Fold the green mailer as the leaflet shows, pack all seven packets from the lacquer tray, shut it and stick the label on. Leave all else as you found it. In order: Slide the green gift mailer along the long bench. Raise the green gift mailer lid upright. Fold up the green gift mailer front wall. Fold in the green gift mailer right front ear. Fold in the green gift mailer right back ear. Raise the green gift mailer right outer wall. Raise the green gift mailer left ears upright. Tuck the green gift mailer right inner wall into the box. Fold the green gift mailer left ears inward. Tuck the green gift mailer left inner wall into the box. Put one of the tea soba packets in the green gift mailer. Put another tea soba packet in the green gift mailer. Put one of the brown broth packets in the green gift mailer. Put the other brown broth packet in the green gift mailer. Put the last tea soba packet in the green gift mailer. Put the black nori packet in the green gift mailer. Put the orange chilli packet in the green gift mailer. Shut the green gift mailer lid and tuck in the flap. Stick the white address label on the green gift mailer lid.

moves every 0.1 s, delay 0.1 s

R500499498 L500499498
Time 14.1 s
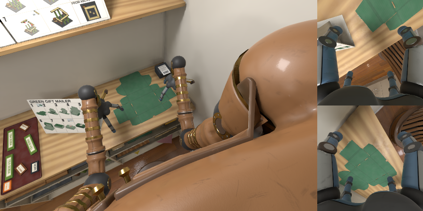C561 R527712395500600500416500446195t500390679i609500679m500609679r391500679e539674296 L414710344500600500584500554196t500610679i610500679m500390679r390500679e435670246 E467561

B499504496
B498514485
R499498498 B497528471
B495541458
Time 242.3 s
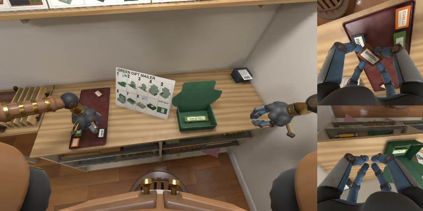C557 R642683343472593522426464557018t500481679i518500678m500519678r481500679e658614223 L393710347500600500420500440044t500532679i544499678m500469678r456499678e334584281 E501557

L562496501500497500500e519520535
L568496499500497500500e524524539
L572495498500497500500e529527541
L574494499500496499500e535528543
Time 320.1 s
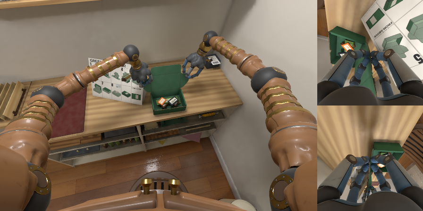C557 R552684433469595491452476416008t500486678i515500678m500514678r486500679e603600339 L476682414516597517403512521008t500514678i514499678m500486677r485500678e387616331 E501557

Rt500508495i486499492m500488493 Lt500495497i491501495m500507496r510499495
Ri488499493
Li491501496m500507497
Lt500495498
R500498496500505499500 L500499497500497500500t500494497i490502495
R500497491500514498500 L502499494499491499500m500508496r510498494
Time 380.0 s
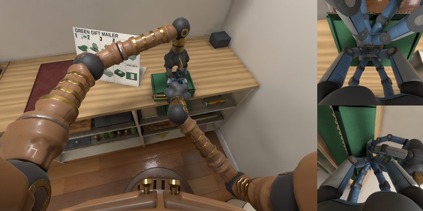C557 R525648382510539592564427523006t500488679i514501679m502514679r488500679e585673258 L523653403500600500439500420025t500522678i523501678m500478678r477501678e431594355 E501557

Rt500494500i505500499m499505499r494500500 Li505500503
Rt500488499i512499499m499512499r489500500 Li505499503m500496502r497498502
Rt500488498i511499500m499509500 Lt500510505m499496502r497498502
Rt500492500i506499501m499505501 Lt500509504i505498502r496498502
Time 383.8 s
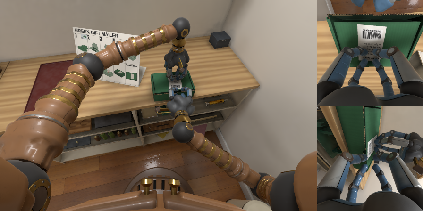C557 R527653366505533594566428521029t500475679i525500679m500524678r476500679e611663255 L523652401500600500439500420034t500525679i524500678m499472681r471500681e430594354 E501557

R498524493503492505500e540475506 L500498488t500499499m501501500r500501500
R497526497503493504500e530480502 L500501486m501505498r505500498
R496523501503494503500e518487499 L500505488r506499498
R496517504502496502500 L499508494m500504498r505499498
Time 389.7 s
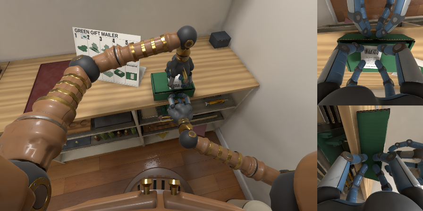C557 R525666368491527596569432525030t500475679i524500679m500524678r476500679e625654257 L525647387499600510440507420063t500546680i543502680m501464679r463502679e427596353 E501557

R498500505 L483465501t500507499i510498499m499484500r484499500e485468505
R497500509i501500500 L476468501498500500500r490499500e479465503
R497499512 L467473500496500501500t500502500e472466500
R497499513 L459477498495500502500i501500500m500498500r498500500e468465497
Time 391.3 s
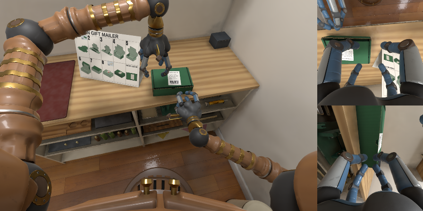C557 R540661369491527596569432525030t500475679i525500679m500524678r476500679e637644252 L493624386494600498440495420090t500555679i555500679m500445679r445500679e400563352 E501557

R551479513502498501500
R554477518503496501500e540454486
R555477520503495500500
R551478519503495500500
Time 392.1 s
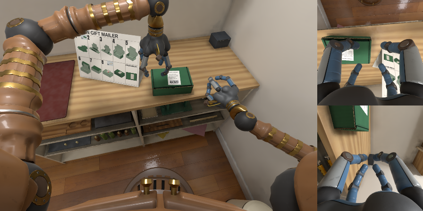C557 R576645382481521596567431528030t500475679i524500679m500524678r476500679e660613240 L493623386494600498440495420090t500555679i555500679m500445679r445500679e400563352 E501557

hold
R498500499500500500500
hold
R499499499
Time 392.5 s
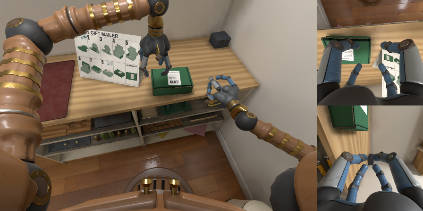C557 R576645382481521596567431528030t500475679i524500679m500524678r476500679e660613239 L493623386494600498440495420090t500555679i555500679m500445679r445500679e400563352 E501557

hold
hold
hold
hold
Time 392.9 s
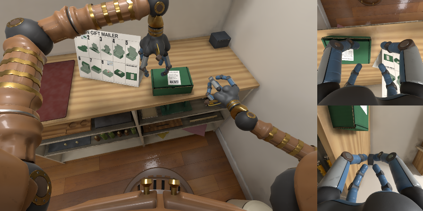C557 R576645382481521596567431528030t500475679i524500679m500524678r476500679e660613239 L493623386494600498440495420090t500555679i555500679m500445679r445500679e400563352 E501557

hold
hold
hold
hold
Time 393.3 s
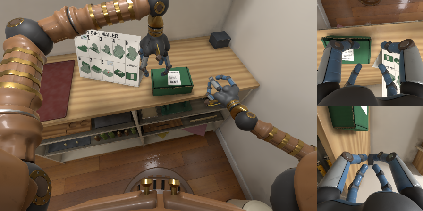C557 R576645382481521596567431528030t500475679i524500679m500524678r476500679e660613239 L493623386494600498440495420090t500555679i555500679m500445679r445500679e400563352 E501557

done
